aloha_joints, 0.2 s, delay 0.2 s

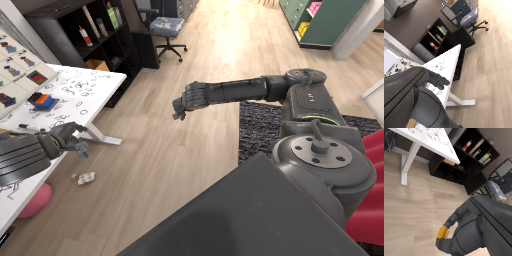R joints 65 64 -80 127 40 -69 67, 469 -214 817, 0 0 -100, 100 5 0, 8, tips 13 25 104, 13 53 105, 5 38 52, -9 36 47, -18 35 43. L joints 108 50 -115 133 41 -65 89, 476 120 906, 17 -3 -98, -97 17 -17, 81, tips 12 8 104, 20 -86 105, 5 -87 105, -9 -34 55, -18 -33 50. Torso joints 627. Base. Head -33 55. Camera 110 -42 1287, 49 -32 -82, -55 -84 0
[1.881, 0.872, -2.007, 2.329, 0.718, -1.143, 1.559, 1.00, 0.012, 0.008, 0.104, 0.020, -0.086, 0.105, 0.005, -0.087, 0.105, -0.009, -0.034, 0.055, -0.018, -0.033, 0.050, 1.127, 1.123, -1.401, 2.221, 0.691, -1.206, 1.175, 0.10, 0.013, 0.025, 0.104, 0.013, 0.053, 0.105, 0.005, 0.038, 0.052, -0.009, 0.036, 0.047, -0.018, 0.035, 0.043, 0.627, 0.000, 0.000, 0.000, -0.578, 0.953]

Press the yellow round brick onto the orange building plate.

[1.881, 0.874, -2.008, 2.327, 0.720, -1.139, 1.556, 1.00, 0.013, 0.008, 0.104, 0.020, -0.085, 0.105, 0.005, -0.087, 0.105, -0.009, -0.034, 0.055, -0.018, -0.033, 0.050, 1.127, 1.120, -1.401, 2.217, 0.692, -1.207, 1.173, 0.00, 0.014, 0.038, 0.100, 0.015, 0.038, 0.100, 0.005, 0.038, 0.052, -0.009, 0.035, 0.047, -0.018, 0.035, 0.043, 0.627, 0.039, 0.014, 0.141, -0.578, 0.953]
